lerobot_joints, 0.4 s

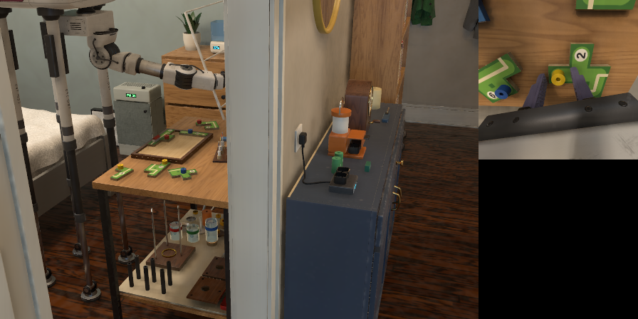R joints -4 75 -80 35 73 -84 23, 887 255 3, 0 0 -100, -27 96 0, 42. Torso joints 680. Base. Camera 1566 -1974 820, -32 87 -38, 94 34 -1
{"j1.pos": -4.1, "j2.pos": 75.4, "j3.pos": -79.8, "j4.pos": 35.0, "j5.pos": 73.1, "j6.pos": -83.8, "j7.pos": 23.0, "grip.pos": 38, "t1.pos": 679.7, "forward.pos": 0.0, "left.pos": 0.0, "turn_left.pos": 0.0}

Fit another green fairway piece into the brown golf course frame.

{"j1.pos": -4.1, "j2.pos": 75.3, "j3.pos": -79.7, "j4.pos": 35.0, "j5.pos": 73.0, "j6.pos": -83.8, "j7.pos": 23.0, "grip.pos": 0, "t1.pos": 679.7, "forward.pos": 0.0, "left.pos": 0.0, "turn_left.pos": 0.0}
